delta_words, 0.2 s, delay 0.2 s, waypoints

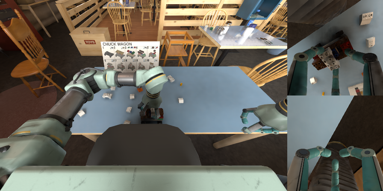R 456 421 152, 0 100 0, 0 0 -100, 24, tips 0 -20 132, 18 10 132, -17 10 133. L 38 471 263, 0 100 0, -100 0 0, 64, tips 0 37 146, 36 -19 147, -37 -19 147. Base. Head 0 52. Camera 1281, 0 79 62, 100 0 0

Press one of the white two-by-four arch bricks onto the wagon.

R right 0 tipaway 0 open 1t500500500i500500500m500500499 L right 1 down 2 near 2 tipaway 0 close 14t500500500i463506487m538506487 B500500500 E501500
